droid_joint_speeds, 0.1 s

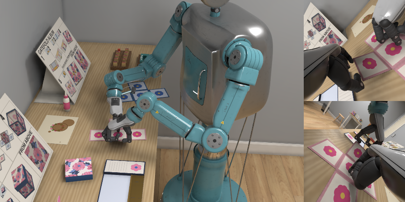R joints 29 13 -31 93 57 -64 -44, 470 -7 13, 9 25 -96, 29 92 26, 0, tips 21 44 80, 18 44 123, 6 44 75. L joints 30 18 -35 109 11 -81 22, 508 113 42, 6 6 -100, -95 30 -4, 22, tips 16 -21 106, 17 -72 107, 6 -44 74. Torso joints 300. Base. Camera 857 1322 1040, -32 -78 -54, -93 36 3

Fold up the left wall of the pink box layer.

[-0.01, 0.01, 0.00, 0.01, 0.00, 0.00, 0.00, 1.00, 0.000, 0.000, 0.000, 0.000, 0.000, 0.000, 0.000, 0.000, 0.000, -0.18, 0.20, 0.30, -0.23, 0.55, 0.55, -0.17, 0.77, 0.000, 0.000, 0.000, 0.000, 0.000, 0.000, 0.000, 0.000, 0.000, 0.000, 0.000, 0.000, 0.00]
